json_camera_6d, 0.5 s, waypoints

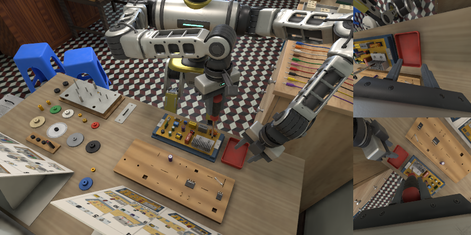R 113 -28 626, 7 68 73, -89 37 -25, 29. L 227 117 704, -28 49 83, 65 73 -21, 50. Base. Camera 673, -2 -64 -77
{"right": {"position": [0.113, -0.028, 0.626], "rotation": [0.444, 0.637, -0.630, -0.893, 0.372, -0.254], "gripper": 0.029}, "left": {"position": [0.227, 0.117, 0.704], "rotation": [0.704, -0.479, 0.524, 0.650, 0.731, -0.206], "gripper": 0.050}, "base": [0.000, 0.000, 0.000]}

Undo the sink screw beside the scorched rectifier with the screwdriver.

{"right": {"position": [0.113, -0.030, 0.627], "rotation": [0.325, 0.723, -0.609, -0.945, 0.263, -0.192], "gripper": 0.000}, "left": {"position": [0.227, 0.117, 0.703], "rotation": [0.704, -0.479, 0.525, 0.650, 0.731, -0.205], "gripper": 0.050}, "base": [0.000, 0.000, 0.000]}
